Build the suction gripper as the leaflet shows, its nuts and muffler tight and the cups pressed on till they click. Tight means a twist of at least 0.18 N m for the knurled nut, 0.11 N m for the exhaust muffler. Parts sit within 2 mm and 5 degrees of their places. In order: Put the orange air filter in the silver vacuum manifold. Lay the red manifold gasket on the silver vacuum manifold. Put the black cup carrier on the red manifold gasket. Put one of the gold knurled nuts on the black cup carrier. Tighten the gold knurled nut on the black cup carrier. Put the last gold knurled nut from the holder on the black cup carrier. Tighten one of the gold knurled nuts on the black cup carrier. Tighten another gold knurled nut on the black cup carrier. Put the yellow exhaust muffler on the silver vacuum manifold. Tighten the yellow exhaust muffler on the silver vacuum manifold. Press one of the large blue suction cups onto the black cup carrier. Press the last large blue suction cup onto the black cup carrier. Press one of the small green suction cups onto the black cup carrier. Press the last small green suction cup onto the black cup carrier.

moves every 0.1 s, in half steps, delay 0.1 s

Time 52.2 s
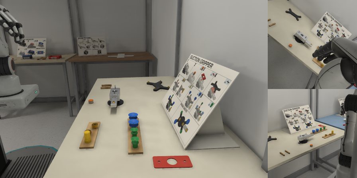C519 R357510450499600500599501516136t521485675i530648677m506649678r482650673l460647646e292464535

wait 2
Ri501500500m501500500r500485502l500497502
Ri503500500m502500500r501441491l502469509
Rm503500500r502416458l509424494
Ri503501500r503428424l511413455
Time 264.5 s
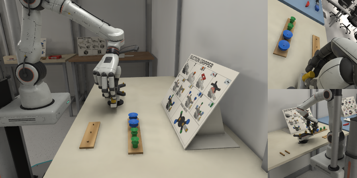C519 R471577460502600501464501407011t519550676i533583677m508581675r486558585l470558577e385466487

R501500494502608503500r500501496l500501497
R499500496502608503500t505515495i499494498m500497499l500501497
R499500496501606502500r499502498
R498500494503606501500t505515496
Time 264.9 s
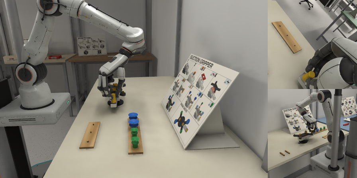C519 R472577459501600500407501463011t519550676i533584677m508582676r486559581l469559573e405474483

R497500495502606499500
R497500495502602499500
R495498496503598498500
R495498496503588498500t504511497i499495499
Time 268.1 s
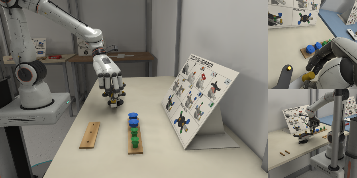C519 R471577460499600501559501419021t521545676i534587678m509587678r486557594l470556584e357464485

R500498500500500500500t501509497i499497498m499497498r500500496l500501497
R499500498500534500500t501513496i499494498m499494498l501501496
R502500499500570500500r500500496
R502498499500590500500t501513497r500500496l501501496
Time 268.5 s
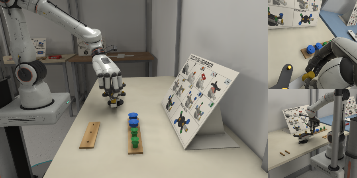C519 R471577460499600501553501415013t521549675i533584677m508583676r486557591l470556582e358464485

R502500499500598500500t502513496i499494498r500500496
R502500499499602503500t503514496m500496498r500501496l501501497
R503500498499604503500t503515496i499493498r500501496l500501497
R502500496501608502500r500501496l500501497
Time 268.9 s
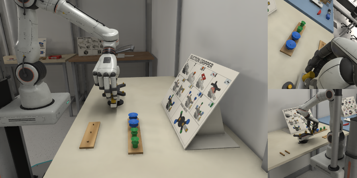C519 R471577460501600501484501401011t520550676i534583677m508582677r486557586l470557578e379465486

R501500497501608502500r500501496l500501497
R499500496502608503500t504514496r499501497l500501497
R499500496504608502500
R499500496503606501500r499502498
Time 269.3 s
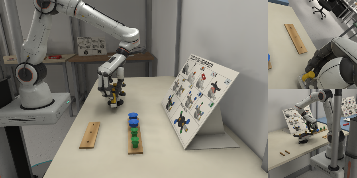C519 R472577459501600500417501445011t520550676i534582678m508582676r486558582l469559574e401472485

R499500496503606501500
R498500497503606501500
R498500497502602499500
R498500497502598499500
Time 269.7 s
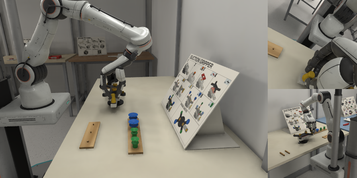C519 R471577459501600499403501523011t520550676i534582678m508582676r485560580l469559573e410477476

R496500498503586498500t504511497i498495498r500501499
R496500498503550498500t501504499i499498499m500499499
Rt500499500i500501500m500501500r500499500
R497500499502496499500t500499500m500502500r500499500
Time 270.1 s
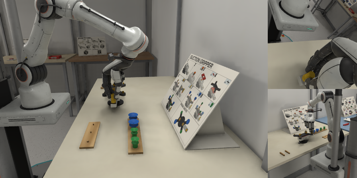C519 R471578459500600499432501573012t520550676i534583678m508582676r486560580l469559573e407477470

R497500499502486499500t500498500i500502500m500502500
R497500499502458499500t500498500i500502500m500503500
R498500501499426498500t501495500i500506500m500505500r500500502l500499502
R499498503499408498500t501495500m500507501r500497504
